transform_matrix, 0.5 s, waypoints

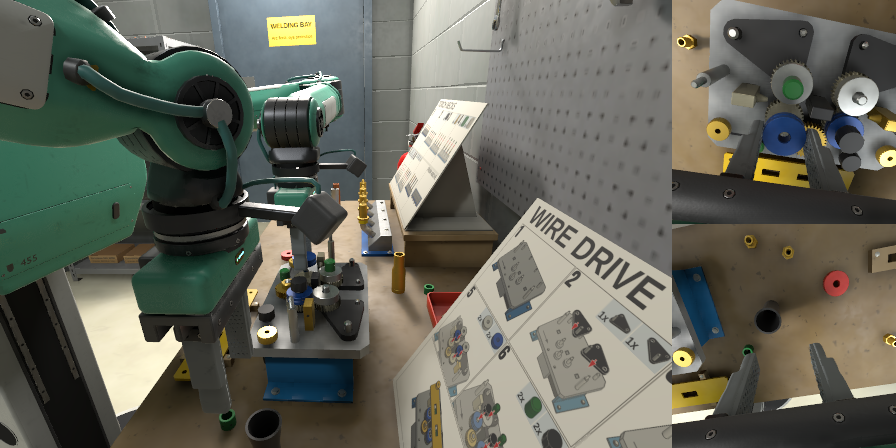R 534 -188 163, 0 0 -100, 21 -98 0, 48. L 493 88 133, 0 0 -100, 21 -98 0, 38. Base. Camera 693 -382 379, -27 90 -36, 96 27 -4
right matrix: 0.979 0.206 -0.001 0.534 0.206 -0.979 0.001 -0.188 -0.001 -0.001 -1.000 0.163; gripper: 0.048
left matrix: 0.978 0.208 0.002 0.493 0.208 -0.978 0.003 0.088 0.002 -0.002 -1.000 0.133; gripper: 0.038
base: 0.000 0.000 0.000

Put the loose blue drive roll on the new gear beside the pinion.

left matrix: 0.978 0.208 0.002 0.493 0.208 -0.978 0.003 0.088 0.003 -0.003 -1.000 0.112; gripper: 0.000
